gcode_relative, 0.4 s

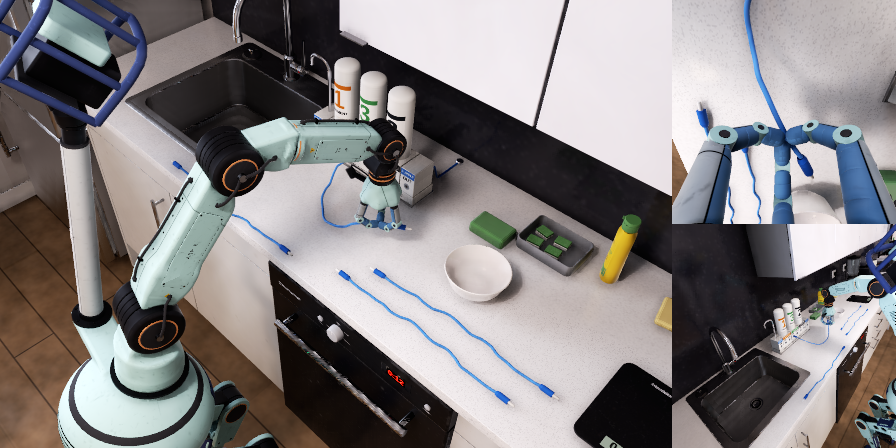R 518 -48 977, 1 0 -100, 95 -30 1, 2, tips 0 -8 132, 10 6 133, -8 2 132. Base. Camera -201 -886 2080, 41 58 -71, 81 -58 0

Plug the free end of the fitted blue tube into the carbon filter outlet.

G91 G1 X4.6 Y29.5 Z2.3 A-0.1 B0.0 C12.0 S0.0
